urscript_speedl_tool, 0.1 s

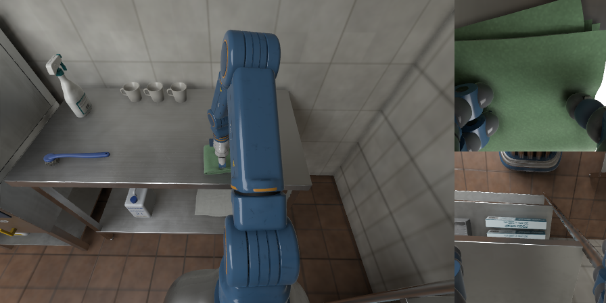R 399 532 -70, 0 100 0, 2 0 100, 115, tips 0 -72 116, 15 70 117, -15 70 117. L -21 698 526, 0 100 2, 4 2 -100, 60, tips 0 43 116, 15 -40 117, -15 -40 117. Camera 1633, 0 79 62, 100 0 0

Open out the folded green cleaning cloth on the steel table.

speedl(in_tool([0.000, 0.000, 0.000, 0.00, 0.00, 0.00]), a=5) # right
rq_move(0) # right
set_thumb([0.000, 0.000, 0.000]) # right
set_index([0.000, 0.000, 0.000]) # right
set_middle([0.000, 0.000, 0.000]) # right
speedl(in_tool([0.024, 0.017, 0.000, -0.01, 0.00, 0.16]), a=5) # left
rq_move(118) # left
set_thumb([0.000, 0.000, 0.000]) # left
set_index([0.000, 0.000, 0.000]) # left
set_middle([0.000, 0.000, 0.000]) # left
